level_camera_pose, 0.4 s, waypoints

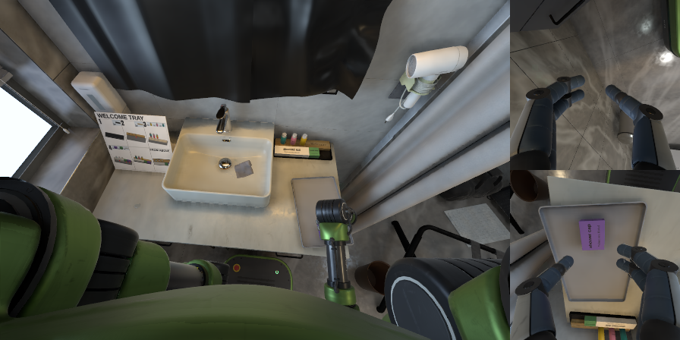R 304 776 193, 3 100 5, -99 3 -11, 63, tips 0 -41 145, 12 40 146, -12 39 146. L -475 949 -4, -34 94 3, 75 30 -59, 30, tips 0 24 145, 12 -23 146, -12 -23 146. Base. Camera 1692, 0 87 49, 100 0 0
R576694298503600505401503489063t500500500i500500500m500500500 L381737249466594503575530441030t500500500i500500500m500500500 B500500500

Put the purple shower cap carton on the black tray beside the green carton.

R577697296503600500400503494064
